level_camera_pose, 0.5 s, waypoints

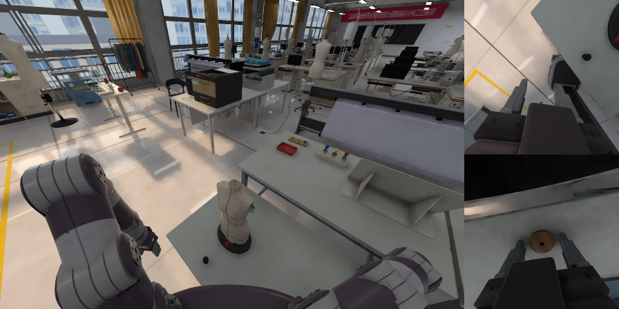R 652 927 206, 0 100 0, 73 0 -68, 70. L -334 694 254, 1 100 0, 100 -1 -8, 57. Base. Camera 943, 0 61 79, 100 0 0
R663732301500600500573500432070 L416674314501600500600499492057 B500500500

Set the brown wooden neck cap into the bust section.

R663732301500600500573500432058 L417674314
